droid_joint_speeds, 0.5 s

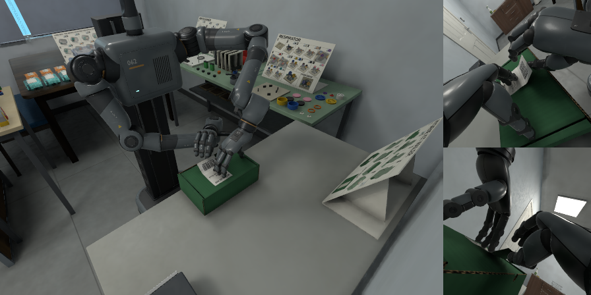R joints 20 -5 -61 70 -85 -115 92, 481 -14 920, 59 -69 -42, 27 -33 91, 23, tips 16 27 124, 25 66 125, 6 66 124, -14 66 121. L joints 82 58 -89 103 119 -40 -46, 541 46 893, 1 -3 -100, -1 100 -3, 96, tips 17 13 122, 29 -106 123, 6 -108 124, -18 -107 121. Torso joints 639. Base. Camera 1012 -361 1458, -62 48 -62, 64 77 -4

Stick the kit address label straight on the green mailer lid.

[0.00, 0.00, 0.00, 0.00, 0.00, 0.00, 0.00, 0.78, 0.001, 0.001, -0.002, 0.000, 0.000, 0.000, 0.000, 0.000, 0.000, 0.000, 0.000, 0.000, 0.00, 0.00, 0.00, 0.00, 0.00, 0.00, 0.00, 0.00, 0.000, 0.000, 0.000, 0.000, 0.000, 0.000, 0.000, 0.000, 0.000, 0.000, 0.000, 0.000, 0.000, 0.000, 0.000, 0.000]
